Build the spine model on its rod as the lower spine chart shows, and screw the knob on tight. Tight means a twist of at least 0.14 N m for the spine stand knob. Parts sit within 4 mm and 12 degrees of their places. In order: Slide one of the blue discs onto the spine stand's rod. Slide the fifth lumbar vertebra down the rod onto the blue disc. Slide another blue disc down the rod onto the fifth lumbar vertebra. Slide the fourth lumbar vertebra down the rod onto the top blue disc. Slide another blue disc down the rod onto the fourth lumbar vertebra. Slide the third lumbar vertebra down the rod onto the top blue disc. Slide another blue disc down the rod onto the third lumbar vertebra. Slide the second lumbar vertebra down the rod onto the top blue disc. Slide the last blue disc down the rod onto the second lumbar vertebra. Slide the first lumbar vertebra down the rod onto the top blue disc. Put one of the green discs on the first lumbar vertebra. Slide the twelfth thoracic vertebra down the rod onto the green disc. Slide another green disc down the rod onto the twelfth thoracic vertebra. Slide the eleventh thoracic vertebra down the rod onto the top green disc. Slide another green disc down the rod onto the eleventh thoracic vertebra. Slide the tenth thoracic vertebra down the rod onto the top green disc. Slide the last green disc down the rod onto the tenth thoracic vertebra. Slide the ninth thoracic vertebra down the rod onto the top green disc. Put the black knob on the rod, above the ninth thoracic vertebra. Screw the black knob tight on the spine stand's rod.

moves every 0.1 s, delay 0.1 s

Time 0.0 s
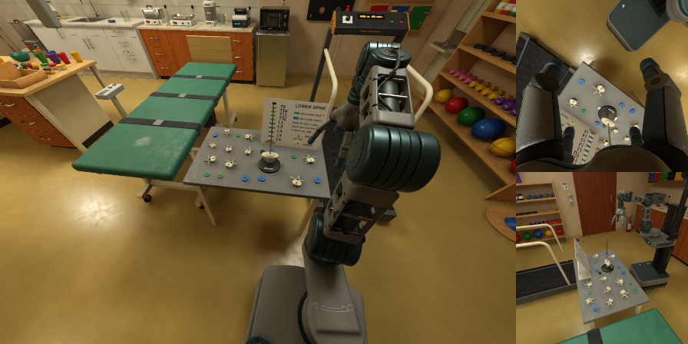C550 R570601366500600500404500526161t500407658i593500658m500593658r407500658e550551298 E514549

hold
R500497500
R500490500e500491500
R500482500e500482500
R500476500e500477500
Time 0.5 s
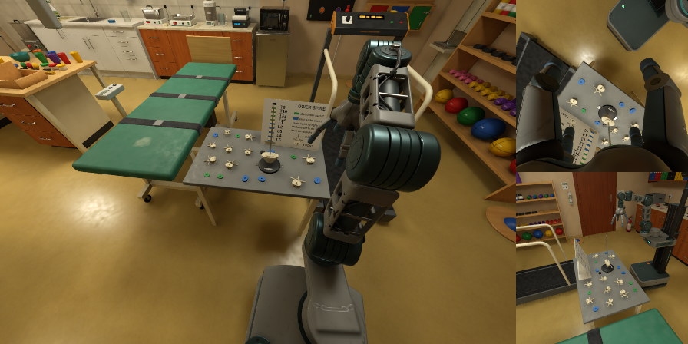C550 R570601366500600500404500526161t500407658i593500658m500593658r407500658e550552298 E514549

R500474500e500478501
R500476500e500478500
R500481500e500478499
R500488500e500482499
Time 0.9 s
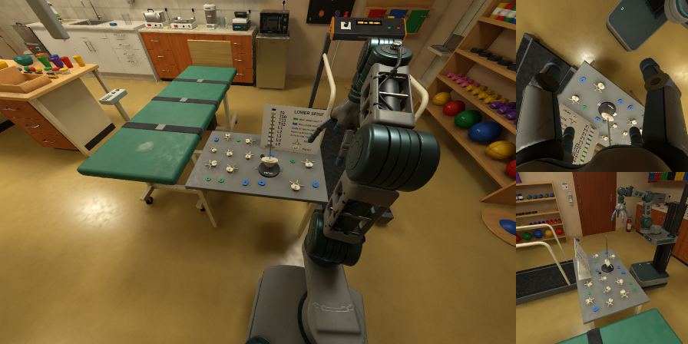C550 R570600366500600500404500526161t500407658i593500658m500593658r407500658e550551298 E514549

hold
R500500500
hold
hold
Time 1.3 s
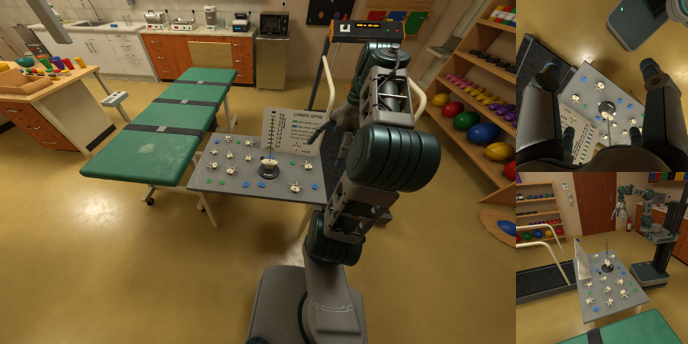C550 R570601366500600500404500526161t500407658i593500658m500593658r407500658e550551298 E514549

hold
B500500502
B502500507
B503500516
B505500525
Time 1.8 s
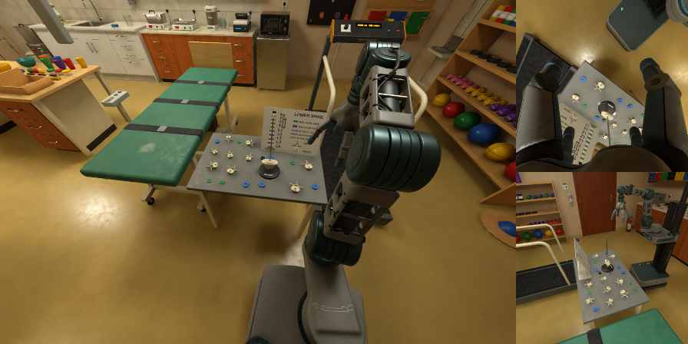C550 R570601366500600500404500526161t500407658i593500658m500593658r407500658e549551299 E514549

B507500533
B508500539
B510500546
R499499500 B511501553
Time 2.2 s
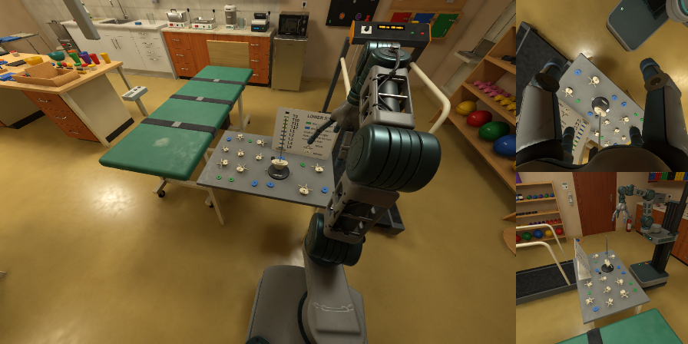C550 R570601366500600500404500526161t500407658i593500658m500593658r407500658e549551299 E514549

B512501560
R499500500 B514501565
R499500499 B515501569
B515501573
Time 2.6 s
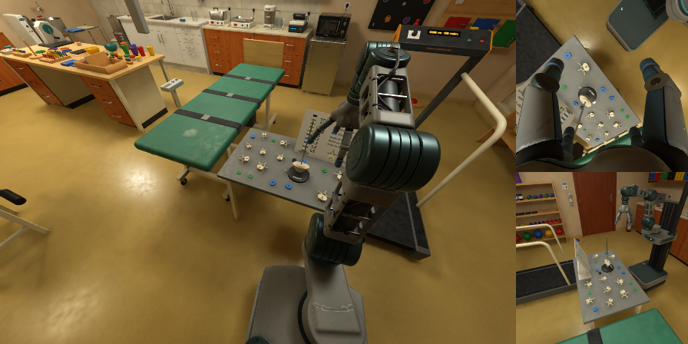C550 R570601366500600500404500526161t500407658i593500658m500593658r407500658e548551299 E514549

B516501577
B517501580
R500500501 B518501582
B518501583
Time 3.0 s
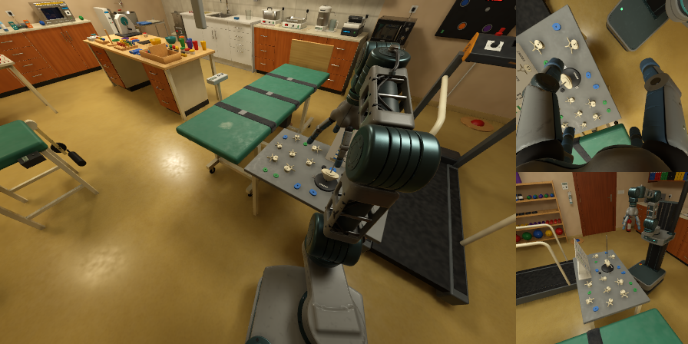C550 R570601366500600500404500526161t500407658i593500658m500593658r407500658e550551298 E514549

B517502584
B517502583
B517502581
B517502577
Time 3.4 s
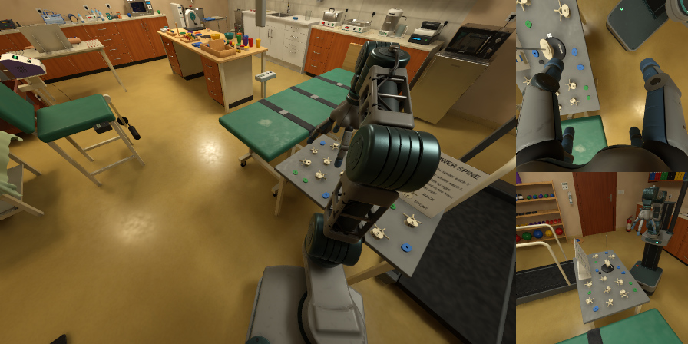C550 R570601366500600500404500526161t500407658i593500658m500593658r407500658e548551299 E514549

B516501575
B515501571
B514501568
B513501563
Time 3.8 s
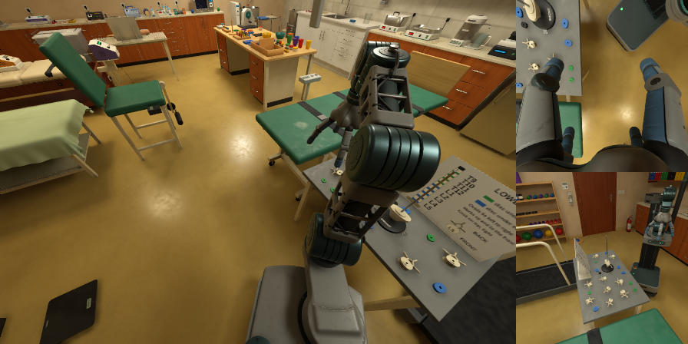C550 R570601366500600500404500526161t500407658i593500658m500593658r407500658e548551299 E514549

B512501556
R501500499 B511501550
B509501543
B507501536
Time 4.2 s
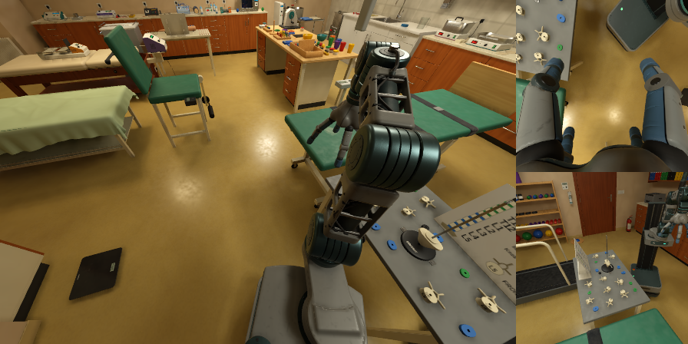C550 R570601366500600500404500526161t500407658i593500658m500593658r407500658e549551299 E514549

B506501528
R501500500 B504501520
B503501512
R502499499
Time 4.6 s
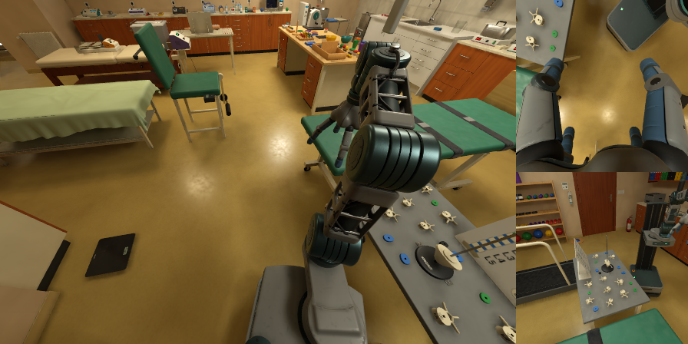C550 R570601366500600500404500526161t500407658i593500658m500593658r407500658e550551298 E514549

B507501501
R500500500 B519501500
B532501498
B543500495
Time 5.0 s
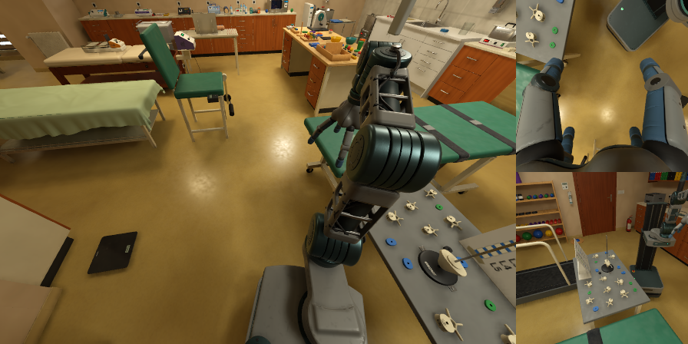C550 R570601366500600500404500526161t500407658i593500658m500593658r407500658e550551298 E514549

B552500494
B558500497
B562500497
B564500497
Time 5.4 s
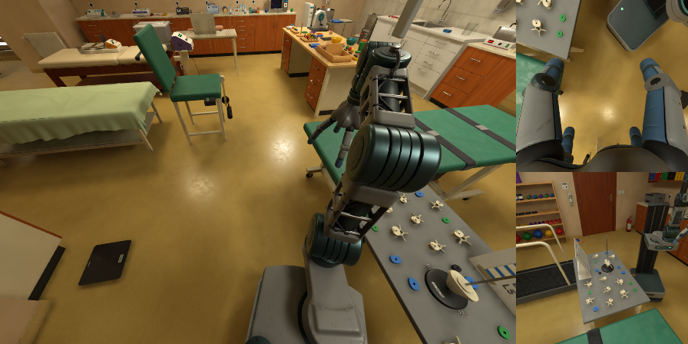C550 R570601366500600500404500526161t500407658i593500658m500593658r407500658e551551302 E514549

B563499498
B558499498
B551499499
B543499500
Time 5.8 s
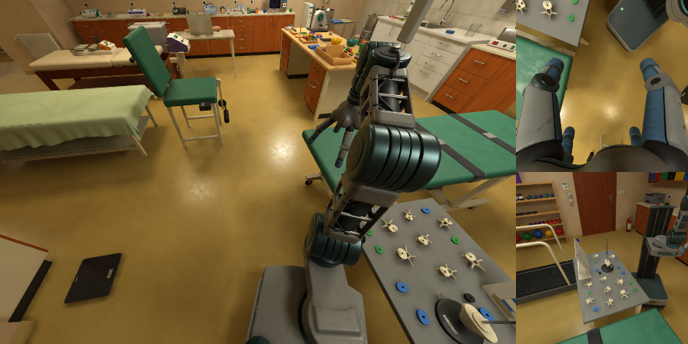C550 R570601366500600500404500526161t500407658i593500658m500593658r407500658e550551298 E514549

B532499500
B519499501
B507499501
B502499497
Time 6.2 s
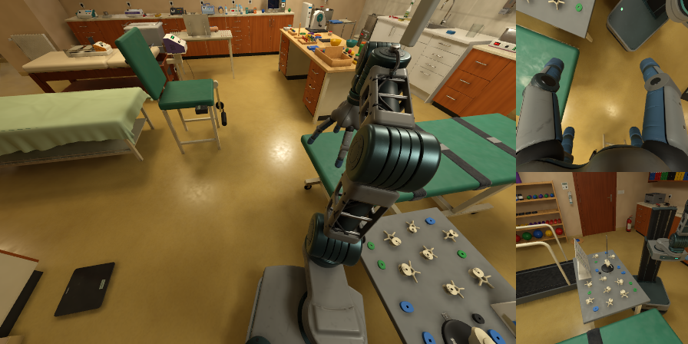C550 R570601366500600500404500526161t500407658i593500658m500593658r407500658e550551298 E514549

B502499488
B504499478
R502500500 B506499468
B508499461
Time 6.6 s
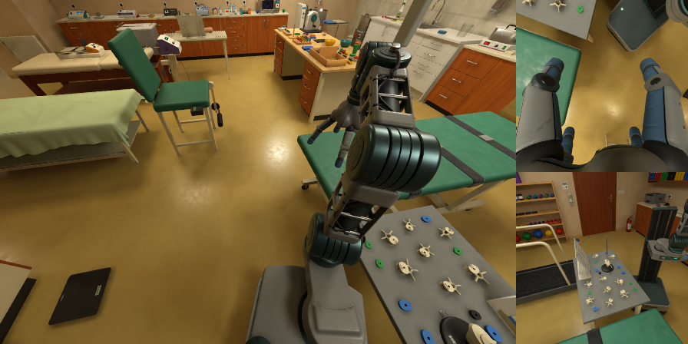C550 R570601366500600500404500526161t500407658i593500658m500593658r407500658e551551298 E514549

R501500500 B509499453
B511499446
R501500500 B512499440
B514499435
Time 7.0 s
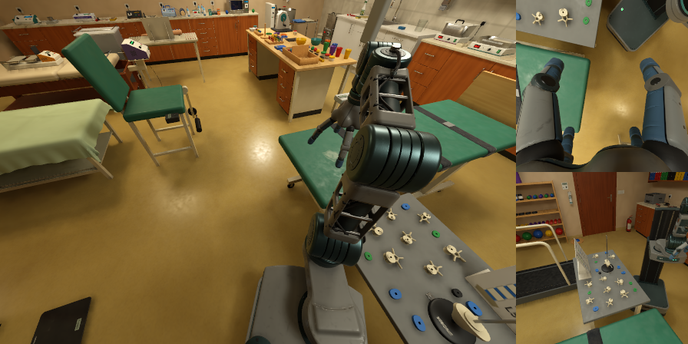C550 R570601366500600500404500526161t500407658i593500658m500593658r407500658e550551298 E514549

R501500500 B515498430
B515498425
B516498423
B517498422
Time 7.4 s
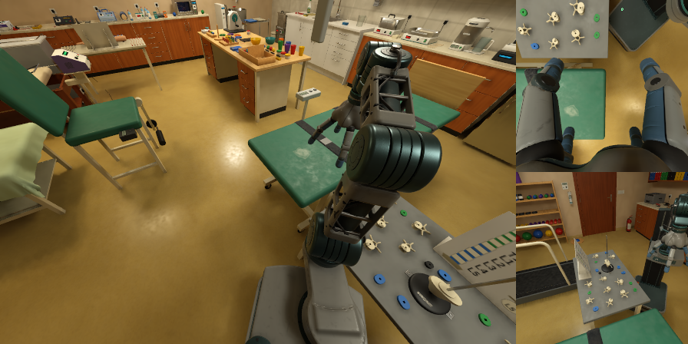C550 R571601366500600500404500526161t500407658i593500658m500593658r407500658e552551299 E514549

B517498420
B516498419
B516498420
B516498422
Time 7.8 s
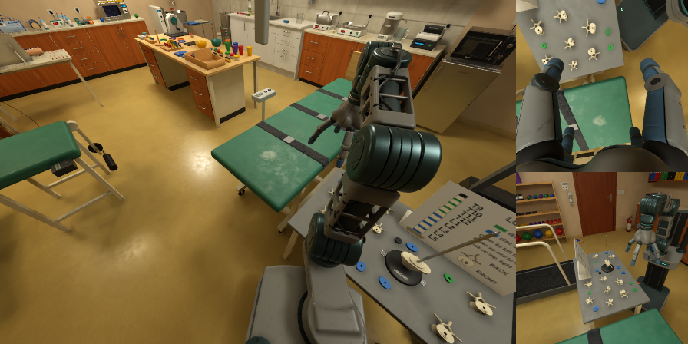C550 R571601366500600500404500526161t500407658i593500658m500593658r407500658e552551299 E514549

B516498424
B515498427
B514498432
B513498437
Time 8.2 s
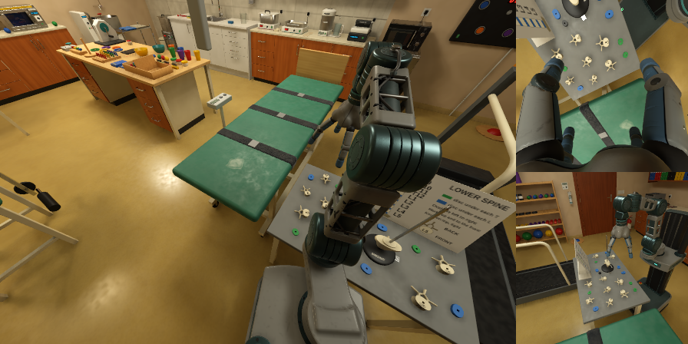C550 R571601366500600500404500526161t500407658i593500658m500593658r407500658e552551299 E514549

B512498442
B510498449
B508499456
B507499463
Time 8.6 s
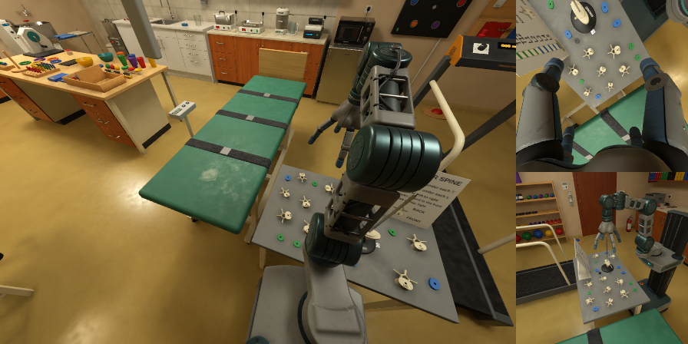C550 R571601366500600500404500526161t500407658i593500658m500593658r407500658e550551298 E514549

R499500500 B506499470
B504499478
B502499488
R498499499
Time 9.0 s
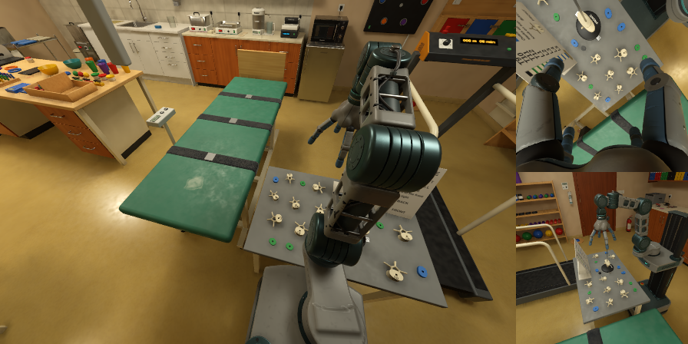C550 R570601366500600500404500526161t500407658i593500658m500593658r407500658e550551298 E514549

hold
hold
hold
B500500500 E495500
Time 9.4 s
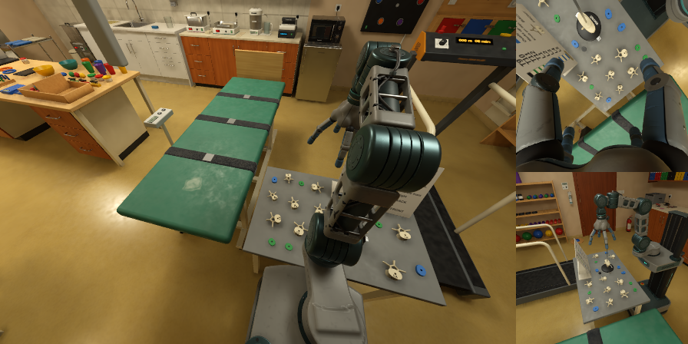C550 R570601366500600500404500526161t500407658i593500658m500593658r407500658e550551298 E514549

E473502
E441504
E410506
E392506
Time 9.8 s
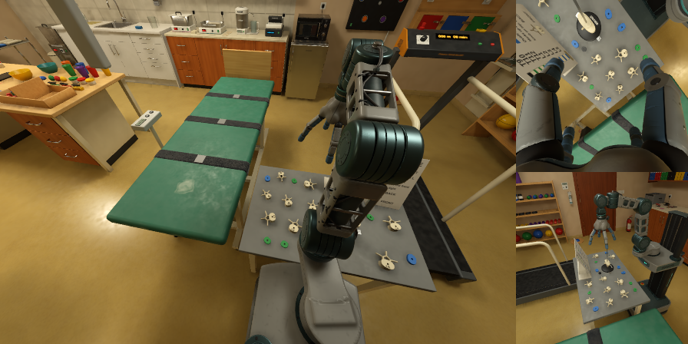C550 R550601375500600500401500512161t500407658i593500658m500593658r407500658e540550305 E506550

E392506
E412505
E446503
hold
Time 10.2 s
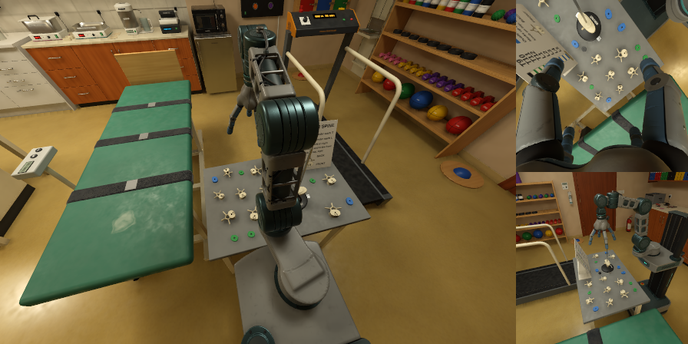C552 R485601384500600500405500469161t500407658i593500658m500593658r407500658e505550316 E481551

hold
hold
hold
hold
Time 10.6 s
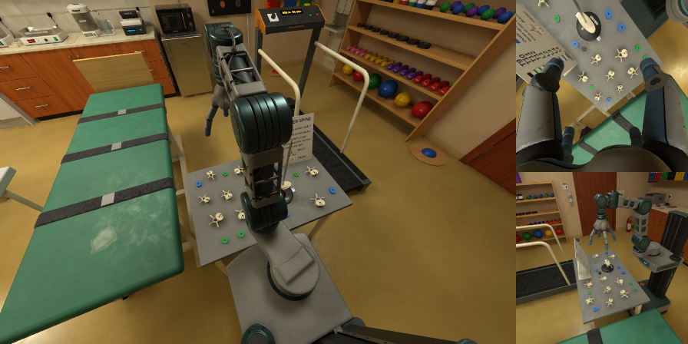C552 R476600383500600500407500464161t500407658i593500658m500593658r407500658e500550316 E478552

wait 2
R500502501500502500500
R499507505500508500500
R498513509500515500500
R498520513500522500500e489502506
R498527515500529500500e485503507
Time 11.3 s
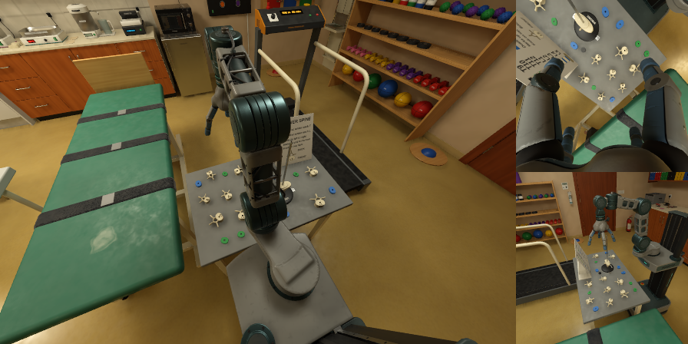C552 R476604385500600500402500479161t500407658i593500658m500593658r407500658e498550318 E478552

R499533516500535500500e485504509
R502539517500540500500e486506510
R506543517501545500500e486507511
R508548514501548500500e487508510
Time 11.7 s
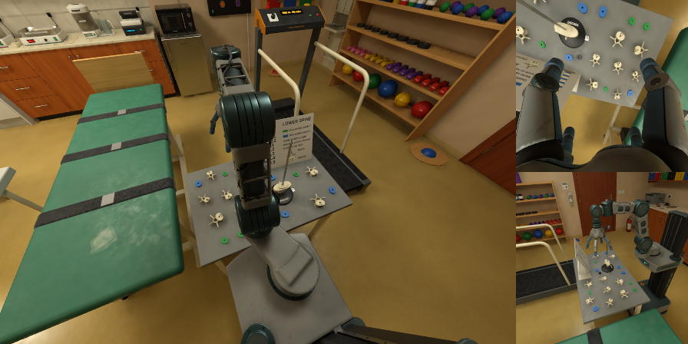C552 R476621393500600499408500540161t500407658i593500658m500593658r407500658e492553323 E478552

R511550510501549500500e488509509
R514551506501550500500e491511508
R516551502501549500500e494512507
R518549498501547500500e496513506
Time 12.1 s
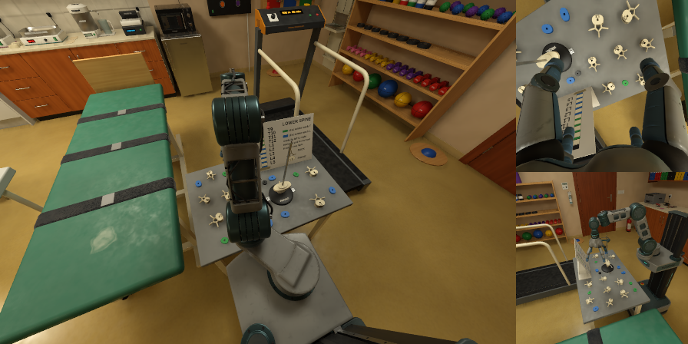C552 R481640396500600500449500586161t500407658i593500658m500593658r407500658e488557327 E478552

R518546495500543499500e498512505
R517541492500539499500e500511503
R516535491501533500500e502510501
R513527491501526500500e502508499
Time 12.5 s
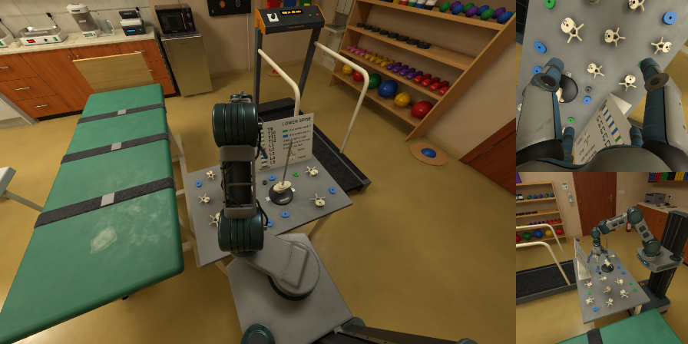C552 R488659394500600499508501600161t500407658i593500658m500593658r407500658e488562329 E478552

R510520493501519500500e502506500
R506513496500512500500e501504500
hold
hold
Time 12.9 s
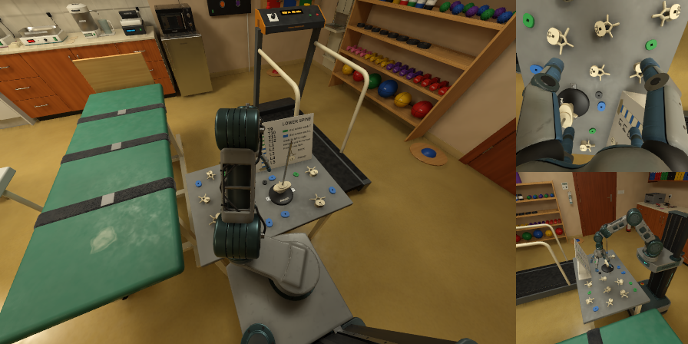C552 R492667391499600500532500595161t500407658i593500658m500593658r407500658e489565329 E478552

hold
hold
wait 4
R504502502t500508500i492500500m500492500r508500500
R509504504t500512500i488500500m500488500r512500500
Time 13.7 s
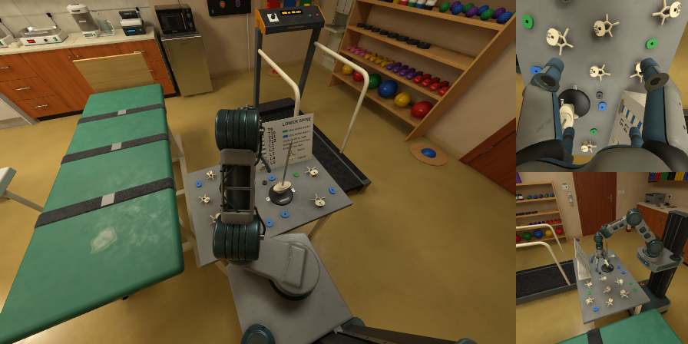C552 R492667391500600500532500595161t500407658i593500658m500593658r407500658e489565330 E478552

R516508508500501500500t500511500i489500500m500489500r511500500
R522511511t500511499i489500499m500490499r510500499
R527514514t500511500i489500500m500489500r511500500
R530517516500501500500t500511500i489500500m500489500r511500500
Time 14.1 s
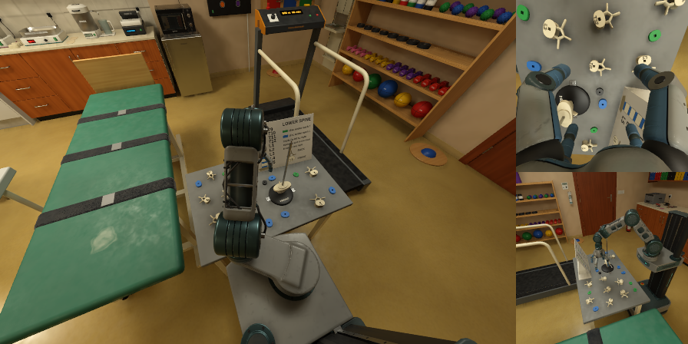C552 R501671396500600500533500594134t500425657i577500658m500577658r423500658e493567335 E478552

R531521516t500512500i488500500m500488500r512500500
R530524516t500512500i489500500m500489500r511500500
R528527514501501499500t500512500i489500500m500489500r511500500
R525529513t500512500i489500500m500489500r511500500
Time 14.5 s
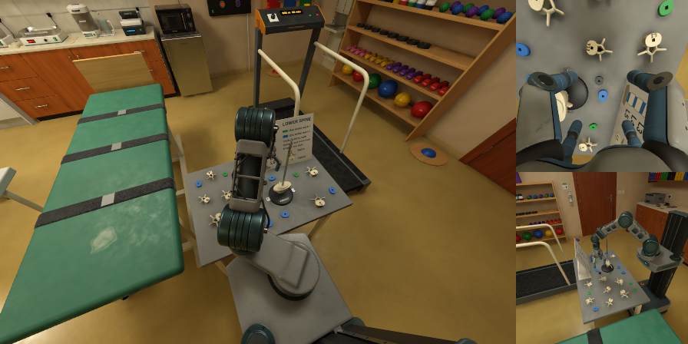C552 R512680401500600499534501594109t500438658i565500658m500565658r435500658e501574345 E478552

R522531511501501500500t500512500i489500500m500489500r511500500
R520532510t500512500i488500500m500488500r512500500
R514530507t500512500i488500500m500488500r512500500
R508525504500501500500t500505500i488500500m500488500r512500500
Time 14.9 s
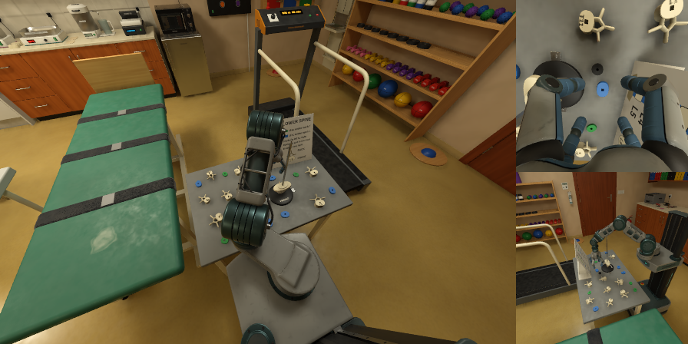C552 R521693406500600500535500594081t500452658i552500658m500552658r448500658e507582353 E478552

R504517501t500505500i494500500m500494500r506500500
R501511500i494500500m500494500r506500500
R500505500t500504499i495500499m500495499r505500499
Rt500510497i486500496m500485496r515500496
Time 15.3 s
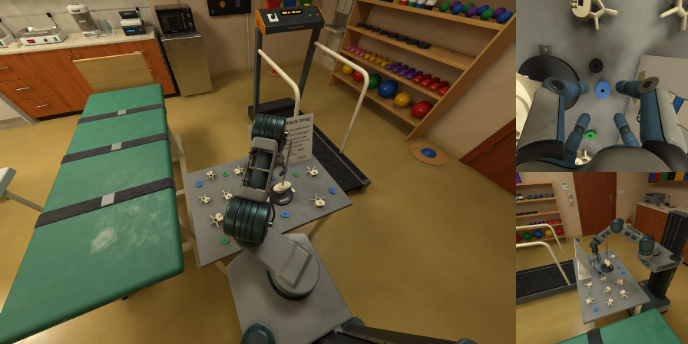C552 R522700406500600499536501593066t500459658i543500658m500543658r457500658e508586356 E478552

Rt500501500i498500500m500498500r502500500
Rt500498501
hold
hold
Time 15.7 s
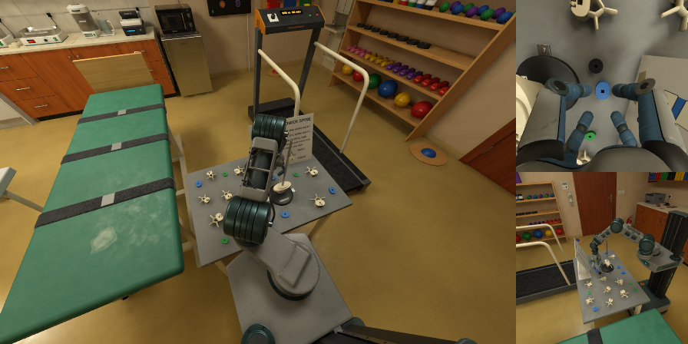C552 R522700407500600500536500593059t500461657i539500657m500539657r461500657e508586355 E478552

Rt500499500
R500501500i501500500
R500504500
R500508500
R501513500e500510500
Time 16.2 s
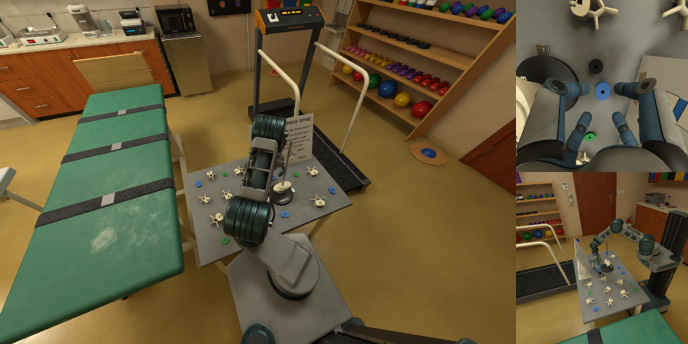C552 R522701407500600500536500593062t500460657i540500658m500540658r460500658e508587356 E478552

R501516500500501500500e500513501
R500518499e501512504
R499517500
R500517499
